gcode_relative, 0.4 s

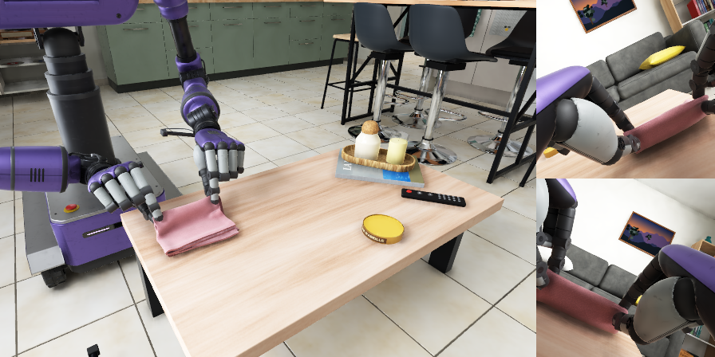R 646 67 56, 81 24 -54, 56 0 83, 0, tips 28 69 216, 28 100 218, 12 78 109, -18 75 98, -39 73 89. L 647 240 63, 58 -26 -77, -80 2 -60, 0, tips 28 -65 218, 30 -95 221, 11 -79 110, -18 -75 98, -39 -73 89. Camera 1441 -99 584, -73 49 -48, 55 83 0

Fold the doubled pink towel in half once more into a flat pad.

T1 G91 G1 X12.8 Y-0.3 Z17.0 A0.0 B-8.0 C0.0 S0.1
T2 G91 G1 X12.9 Y-0.2 Z19.3 A-0.3 B-13.3 C0.0 S0.0
